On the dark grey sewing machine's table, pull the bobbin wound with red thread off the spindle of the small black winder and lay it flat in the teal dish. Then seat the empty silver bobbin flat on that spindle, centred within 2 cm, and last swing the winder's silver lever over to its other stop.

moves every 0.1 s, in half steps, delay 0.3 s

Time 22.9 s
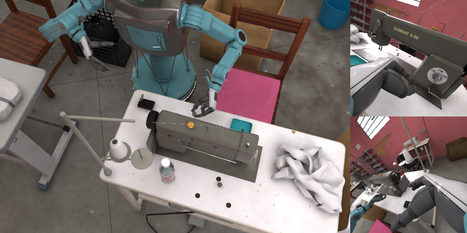C565 R417800466592539497487522403096t515488623i521606624m504606625e332825525 L516850417421546460455499589007t516468624i516438625m507455564e568848524

L602500472503466497500
L600500473503466497500
L599502475501468496500
L592512476501470496500
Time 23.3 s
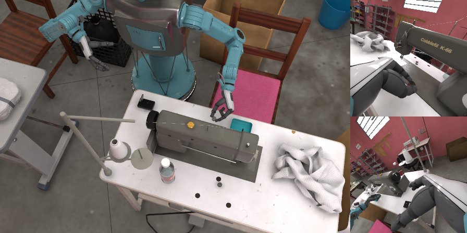C565 R417800466592540497487522403096t515488623i521606624m504606625e332825525 L539850411434549443434499576007t516468624i515438625m507455563e567849526

L578522479500474497500
L548534486501482499500
L520540494
L504528499t501490497i502511497e494506506
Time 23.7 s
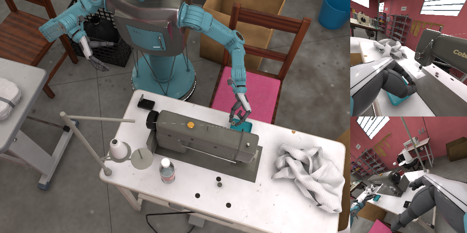C565 R417800466592540497487522403096t515488623i521606624m504606625e332825525 L561851406449551430419500559007t516468624i515438625m507455563e566851523

Lt501494498i501507498e500500503
Lt501495499i501505499m500500501
L500500500
Lm500500502
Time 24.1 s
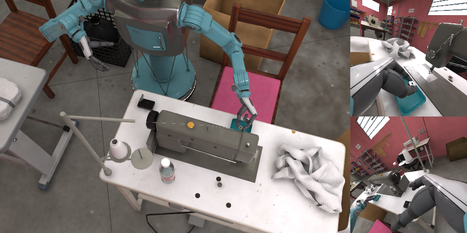C565 R417800466592540497487522403096t515488623i521606624m504606625e332825525 L567858404455552427415500552007t516468624i515438625m507455563e563854522

L499506501
L496516501
L496524501
L496522501
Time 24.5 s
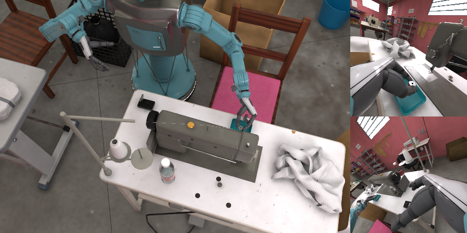C565 R417800466592540497487522403096t515488623i521606624m504606625e332825525 L567858404455552427415500552008t516469625i516437625m507455564e563854522

L496518501
L499512501
L500508500
hold
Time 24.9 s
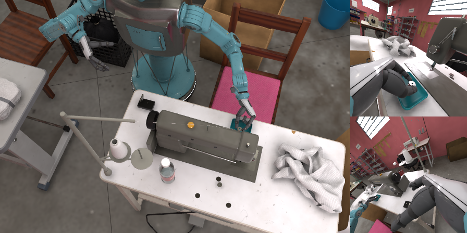C565 R417800466592540497487522403096t515488623i521606624m504606625e332825525 L567862404455552427415500552008t516469625i516437625m507455565e562855523

hold
L500500500t500497499i500503499
Lt499500500i499500500
L500498500t500501500i500499500
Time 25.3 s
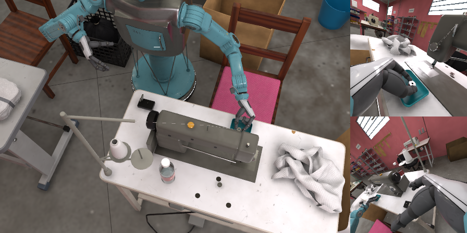C565 R417800466592540497487522403096t515488623i521606624m504606625e332825525 L566863404455551427415500552008t516469625i516437626m507455565e561856523

L500496500t500502500i500498500
L500488500499498499500t500502500i500497500
L499476499494498497500t500503500i500497500
L493462496492498497500t500504500i500497500m500500502
L483456491489498494500
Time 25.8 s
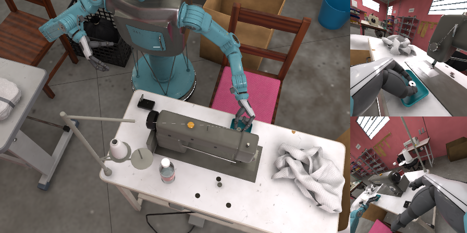C565 R417800466592540497487522403096t515488623i521606624m504606625e332825525 L566863404455552427415500552010t516471625i515435626m507455565e561856523

L455464480480496489500m499501507
L427480466472494486500t500501500m499501507
L414490450469494486500t499500500m500502504
L415496440472496486500m500500502e394550447
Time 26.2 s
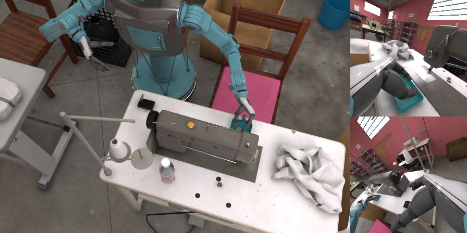C565 R417800466592540497487522403096t515488623i521606624m504606625e332825525 L564855403459548422414507550016t516474625i515432626m507455567e556860521

L429502432479496487500m500500502e411530439
L449504429484496493500
L465504439490498496500
L476504456494500497500
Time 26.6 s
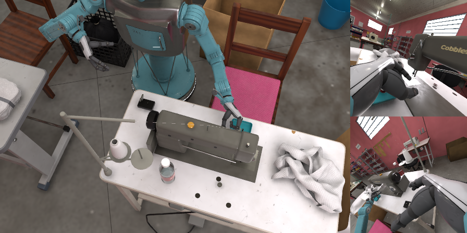C565 R417800466592540497487522403096t515488623i521606624m504606625e332825525 L549852393466536413414524544015t515475625i516431626m506457572e539869513

L489502475
hold
L500502497
L500502500
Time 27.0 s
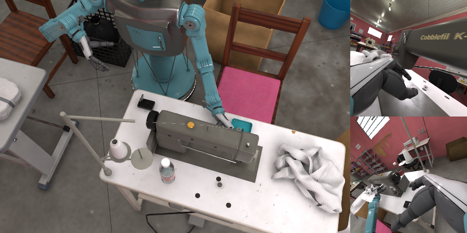C565 R416800466592540497487522403096t515488623i521606624m504606625e332825525 L541853380469531410414532541016t515475625i516431626m506457574e528871501

hold
hold
Lt500494501i502496500m499502502
Lm499499505
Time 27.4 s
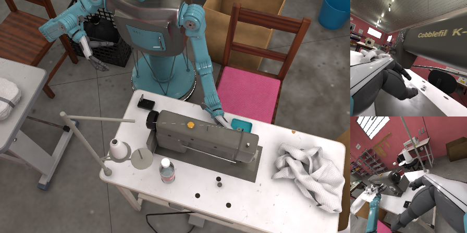C565 R417800466592540497487522403096t515488623i521606624m504606625e332825525 L540853379469530410414532541016t515475625i516431626m506457574e527871500

Lt500493500i502496500
Lt501491499i503495500m500498505
Li503495500m500498505
Li503495500m500498505
Li501494500m500498505
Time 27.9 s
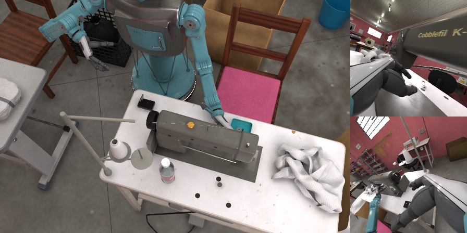C565 R417800466592540497487522403096t515488623i521606624m504606625e332825525 L540853379469530410414532541011t515467625i518426626m505456579e527871500

Lm500498505
Li500497500m500497505
Lm500497505
Lm500497505
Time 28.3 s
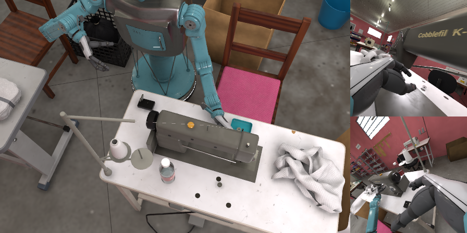C565 R417800466592540497487522403096t515488623i521606624m504606625e332825525 L540853379469530410414532541011t516462625i521420626m505454586e527871500

Lm500497505
Lm499496505
Lm499496505e511498503
Lm499496504e535494504
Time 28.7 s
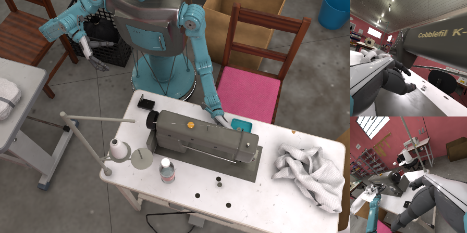C565 R417800466592540497487522403096t515488623i521606624m504606625e332825525 L540853379469530410414532540012t516462625i521419626m505451591e527871500

Lm499496504e554488506
Lm500495504e562482506
Lm500495504e565476503
Lm500495504e566472502
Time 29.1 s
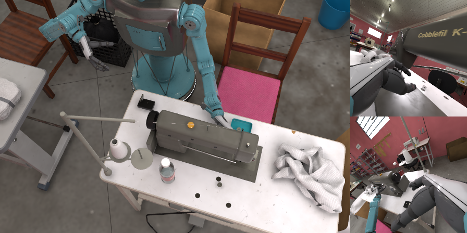C565 R417800466592540497487522403096t515488623i521606624m504606625e332825525 L540853379469530410414532540015t516462625i521419626m504446597e530870501

Lm500495504e568466497
Le569460493
Lm501498503e568456489
L500500500500500500500m500499503e548464492
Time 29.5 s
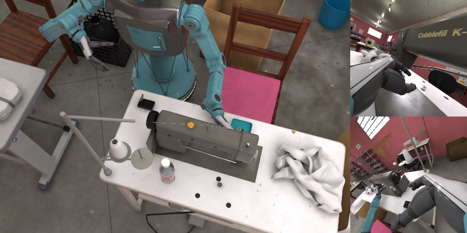C565 R417800466592540497487522403096t515488623i521606624m504606625e332825525 L540853379469530410414532540018t516462625i521419626m504440602e543865501

Lm500499502e523482494
Lm500499502
Lm500499502
Lm500499502
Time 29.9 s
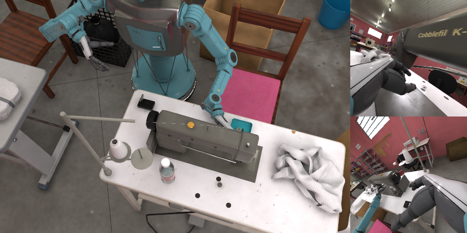C565 R417800466592540497487522403096t515488623i521606624m504606625e332825525 L540853379469530410414532540019t516462625i521419626m504437607e556857500

Lm500499502
L497500494m500499502
L493502484501500499500m500499502
L487504473504500496500m500498502
L485506462506500494500m500498502
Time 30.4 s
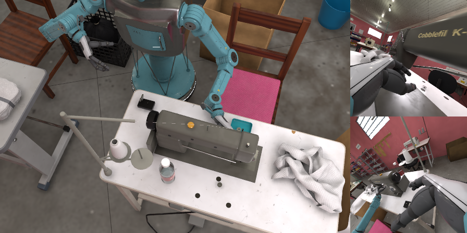C565 R417800466592540497487522403096t515488623i521606624m504606625e332825525 L540853379469530410414532540020t516462625i521419626m504435609e557857500

L483510455504500496500m500499502
L483514452504500496500m500499502e476496453
L486514449504498496500m500499502e475492452
L492516449504498496500m500499502
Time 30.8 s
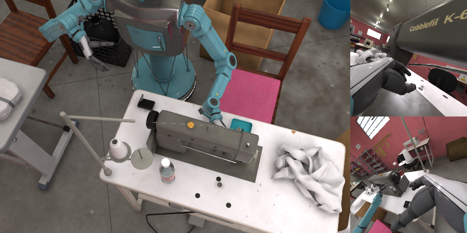C565 R417800466592540497487522403096t515488623i521606624m504606625e332825525 L538854372470533411415533541021t516462625i521419626m504433612e554857494

L492516452504496496500m500499502
L494514455503494497500m500498502
L493510459504492499500m500498502
L493508462504488499500m500498502
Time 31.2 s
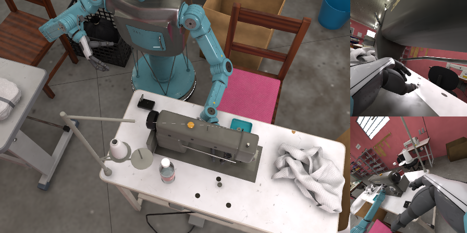C565 R417800466592540497487522403096t515488623i521606624m504606625e332825525 L535858361472537411416535541022t516462625i521419626m504432615e548856484

L493506467504488499500m500499502
L494506472503490500500m500499502
L499504476503492500500m500498502
L499502479m500498502
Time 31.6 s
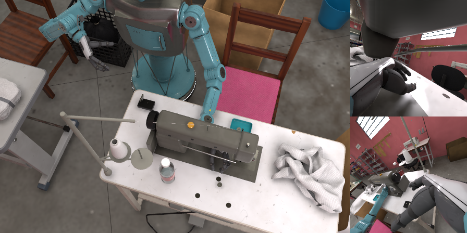C565 R417800466592540497487522403096t515488623i521606624m504606625e332825525 L534860352479540411413535535023t516462625i521419626m504429618e538855474

L500502486m500498502
L501502490501498501500m500498502
Lm500498502
Lm500498502
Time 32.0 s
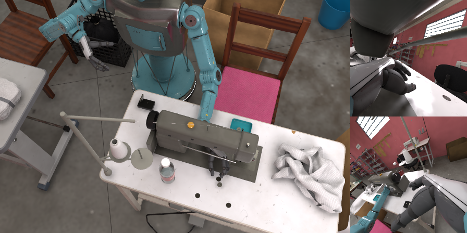C565 R417800466592540497487522403096t515488623i521606624m504606625e332825525 L534861347483541410412534533024t516462625i521419626m504427620e533853469

L500500500m500498502
Lm500498502
Lm500498502
L501500499m500498502
L504500493m500498501
L507502484501500501500
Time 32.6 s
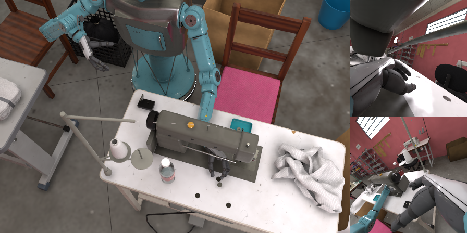C565 R417800466592540497487522403096t515488623i521606624m504606625e332825525 L534861346483542411411533532026t516462625i521419626m504423624e533852469

L509504480503500503500
L510504479504500504500
L507504476
L506506477503498503500
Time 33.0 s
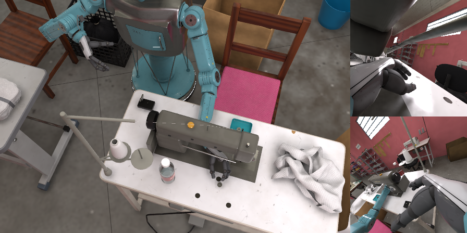C565 R417800466592540497487522403096t515488623i521606624m504606625e332825525 L535861344483542411411533533027t516462625i521419626m504421625e532851467

L501508482503500503500
L500508486504500501500
L499506490
hold
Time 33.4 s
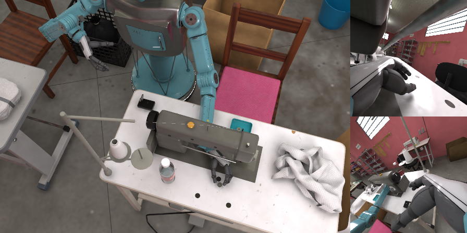C565 R417800466592540497487522403096t515488623i521606624m504606625e332825525 L537863340482543412410530533027t516462625i521419626m504421625e530847462

L501502499
L504502499
hold
Lt500499499
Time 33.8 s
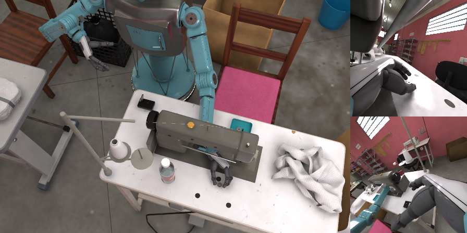C565 R417800466592540497487522403096t515488623i521606624m504606625e332825525 L536864338482545412410529533027t516462625i521419626m504421625e528845460

Lt499500499
Lt499499499
Lt500499500
L500502500t500500501
L501502499
L501502499
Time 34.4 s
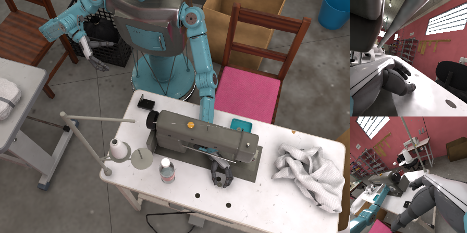C565 R417800466592540497487522403096t515488623i521606624m504606625e332825525 L537864338482545412410529533026t516461624i521419626m504421625e528845460

Lt499500500
Lt498503500
L500502500t497505500
Lt496506500
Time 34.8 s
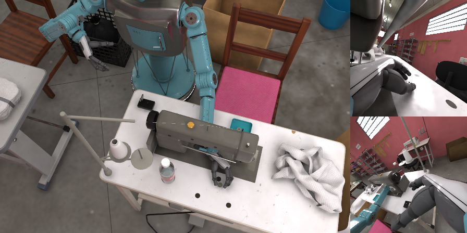C565 R417800466592540497487522403096t515488623i521606624m504606625e332825525 L537864338482545412410529533026t517461624i521419626m504421625e528845460

Lt496505500m500505500
Lt498502500m499504501
Lt499497500m499504501
Lt499493499m499504501
Lt498492499m500504501
Lt499494499
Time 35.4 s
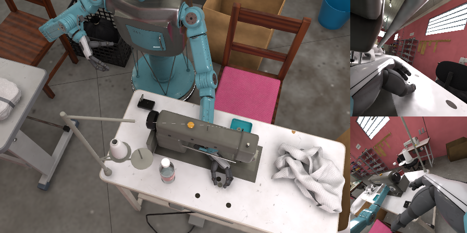C565 R417800466592540497487522403096t515488623i521606624m504606625e332825525 L537864338482545412410529533026t516463623i521419626m504425626e528845460

Lt500501501m499504501
Lt500505501m499504501
Lt500506501
Lt499506501m499504501
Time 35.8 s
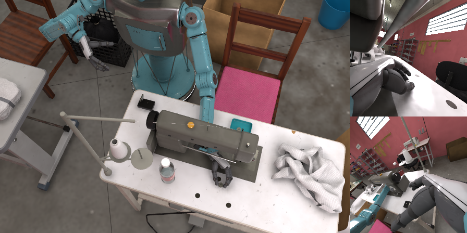C565 R417800466592540497487522403096t515488623i521606624m504606625e332825525 L537864338482545412410529533019t515457623i521419626m504426627e528845460

Lt501503500m499504501
Lt501500500m499505501
Lt501498499m500506500
Lt501498500m500505499
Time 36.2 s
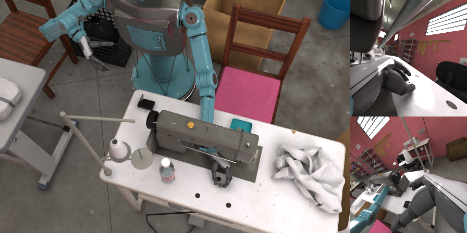C565 R417800466592540497487522403096t515488623i521606624m504606625e332825525 L537863338482544412410529533024t515462624i521419626m503428629e528845460

Lt501499500
L497504500
L497502500
L500502500
L500500500m500504499
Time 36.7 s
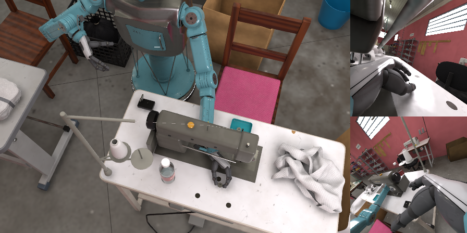C565 R417800466592540497487522403096t515488623i521606624m504606625e332825525 L537863338482544412410530533023t516461624i521419626m503429630e528845460

Lm500504500
L500498500499500501500m500504500
L500496500t499499500m500504500
L499496501499500499500t499497499
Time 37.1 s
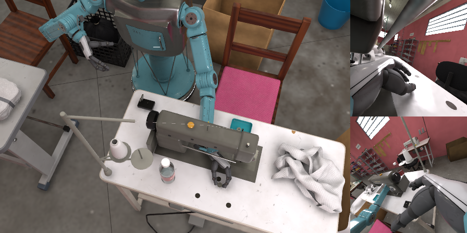C565 R417800466592540497487522403096t515488623i521606624m504606625e332825525 L537863338482545412410529533022t516462624i521419626m503431629e528845460

L500496503t499496499m500503499
L501498501m500503499
Lt498498499m500504500
Lt497501499
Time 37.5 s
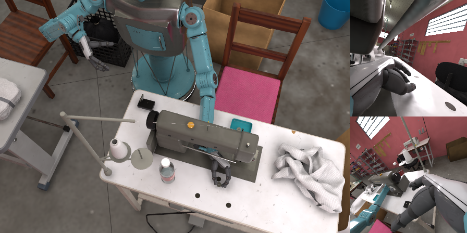C565 R417800466592540497487522403096t515488623i521606624m504606625e332825525 L537862338482544412410530533018t516460624i521419626m503434630e528845460

Lt497502500m500504500
Lt497502500
Lt495501500m499497500
Lm500496500
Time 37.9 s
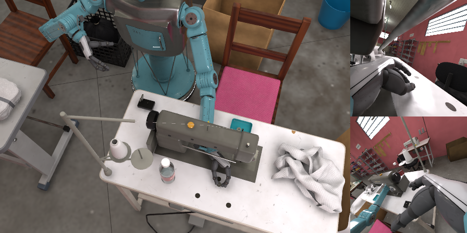C565 R417800466592540497487522403096t515488623i521606624m504606625e332825525 L537862338482544412410530533018t515460623i521419626m503436630e528845460

Lt495499500
Lt496499500m501495500
Lt496499500m500498500
Lt497500500
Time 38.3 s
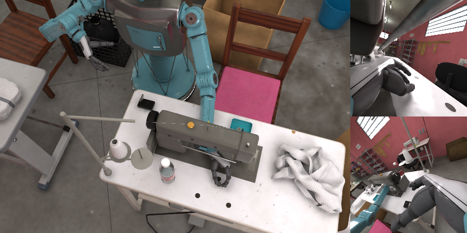C565 R416800466592539497487522403096t515488623i521606624m504606625e332825525 L537862338482544412410530533019t514460623i521419626m503433630e528845460

Lt497502500
Lt497503500
Lt497505500
Lt496506501
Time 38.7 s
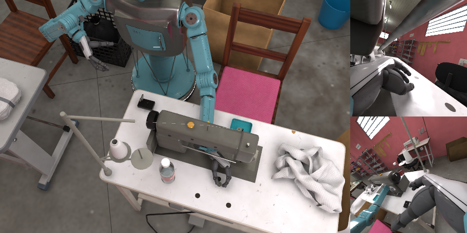C565 R416800466592540497487522403096t515488623i521606624m504606625e332825525 L537862338482544412410530533018t513458623i521419626m503431630e528845460

hold
hold
Lt497502500
Lt497499500
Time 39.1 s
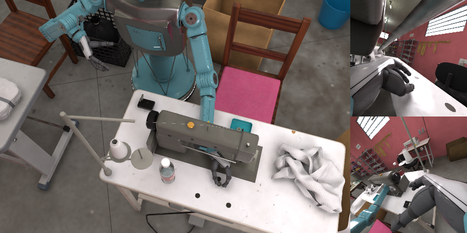C565 R416800466592540497487522403096t515488623i521606624m504606625e332825525 L537862338482544412410530533021t513461623i521419626m503431630e528845460

Lt498497500
Lt498495499
Lt498496499
hold
